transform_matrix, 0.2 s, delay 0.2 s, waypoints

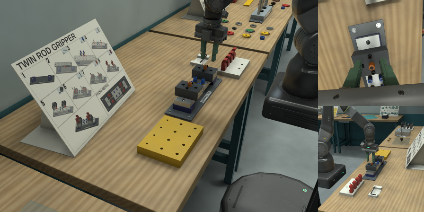R 409 76 124, 0 0 -100, -99 10 0, 34. Base. Camera 53 1173 616, 39 -75 -53, -88 -47 1
matrix: -0.102 -0.995 -0.001 0.409 -0.995 0.102 0.003 0.076 -0.003 0.001 -1.000 0.124; gripper: 0.034
base: 0.000 0.000 0.000

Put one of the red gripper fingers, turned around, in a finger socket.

matrix: -0.617 -0.787 -0.005 0.399 -0.787 0.617 0.002 -0.030 0.001 0.005 -1.000 0.134
base: 0.000 0.001 0.000
